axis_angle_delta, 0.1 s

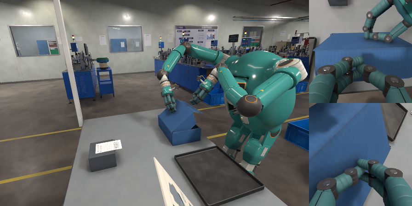R 552 -17 946, -7 60 -79, 76 55 35, 0, tips 0 -1 144, 12 2 145, -12 2 145. L 445 21 998, 67 -7 -74, -10 -99 0, 0, tips 0 1 143, 12 -2 145, -12 -1 145. Base. Camera 903 810 1304, -26 -91 -33, -96 29 -3

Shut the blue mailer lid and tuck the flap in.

right position: 0.0 0.0 0.0; rotation: 0.73 -0.52 -0.44 0.1; thumb: 0.0 1.4 -0.8; index: 0.0 -1.1 -0.6; middle: 0.0 -1.3 -0.7
left position: -0.2 -1.1 -0.4; rotation: -0.74 0.37 -0.56 0.3; thumb: 0.0 -1.9 -1.2; index: 0.0 1.4 -0.8; middle: 0.0 1.6 -0.9
base: 0.0 0.0 0.0
